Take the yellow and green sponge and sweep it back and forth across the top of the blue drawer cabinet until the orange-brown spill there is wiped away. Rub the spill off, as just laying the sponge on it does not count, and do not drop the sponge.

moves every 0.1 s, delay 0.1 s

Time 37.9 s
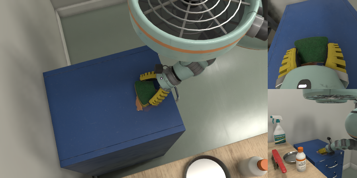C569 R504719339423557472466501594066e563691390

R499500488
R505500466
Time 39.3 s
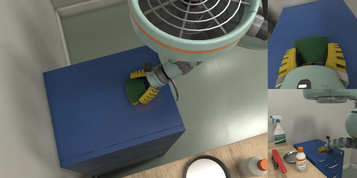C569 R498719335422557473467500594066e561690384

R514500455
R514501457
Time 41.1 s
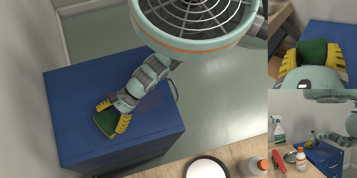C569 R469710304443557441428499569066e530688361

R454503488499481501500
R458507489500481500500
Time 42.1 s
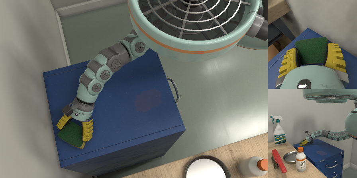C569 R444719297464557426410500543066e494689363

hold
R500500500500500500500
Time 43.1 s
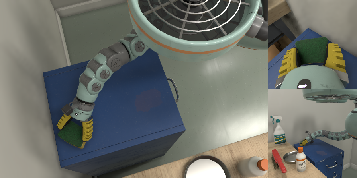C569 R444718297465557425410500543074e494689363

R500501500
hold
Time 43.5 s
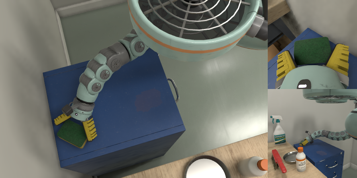C569 R444718297465557426410500543087e494689363

R500497500
R500492501
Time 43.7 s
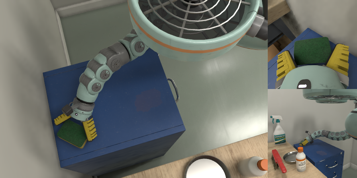C569 R444718297465557426410500543087e494689363

R502482504
R503473507
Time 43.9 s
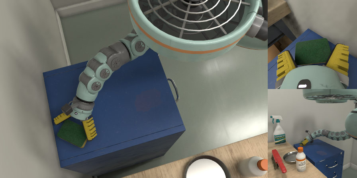C569 R444714298464556425410500543087e495687363

R507469511501500500500
R509468515
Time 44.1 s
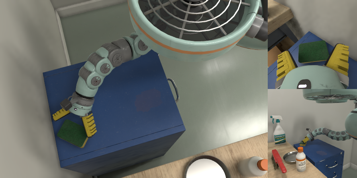C569 R446708301464557426410500543087e498684362

R509472516
R508479515
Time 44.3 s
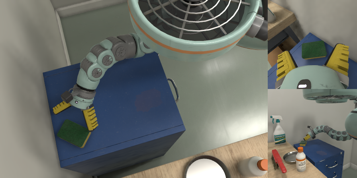C569 R448701305464557426410500543087e502681361

R506485511
R504491507500500499500e502499500
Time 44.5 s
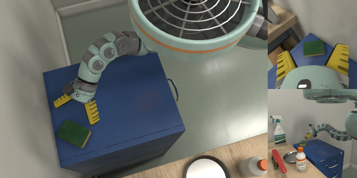C569 R449698308464557426410499543087e504679361

R502496503e500500500
R501498501e501500500
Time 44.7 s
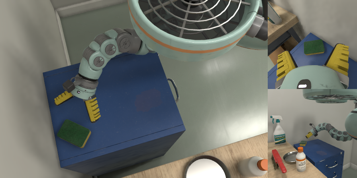C569 R449697308464557426410500543087e504680361

hold
hold
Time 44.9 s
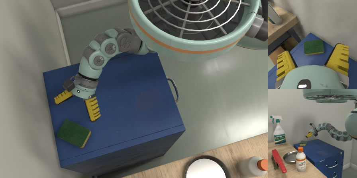C569 R449696308464557426410500543087e504680361

hold
hold
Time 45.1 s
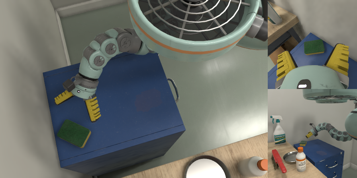C569 R450696308465557426410500543087e504680361

hold
hold
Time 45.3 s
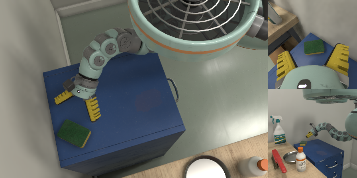C569 R450696308465557426410500543087e504680361

hold
hold
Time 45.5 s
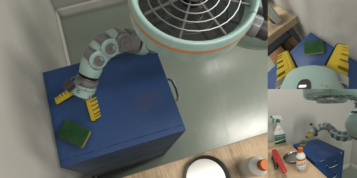C569 R450696308465557426410500543087e504680361

hold
hold
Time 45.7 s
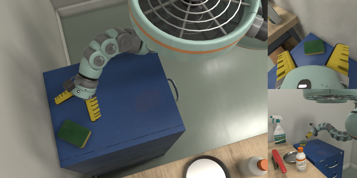C569 R450696308465557426410500543087e504680361

hold
hold
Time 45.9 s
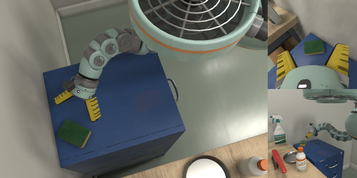C569 R450696308465557426410500543087e504680361

hold
hold
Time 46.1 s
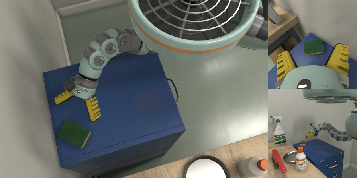C569 R450696308465557426410500543087e504680361

hold
hold
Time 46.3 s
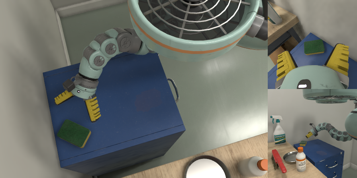C569 R450696308465557426410500543087e504680361

done
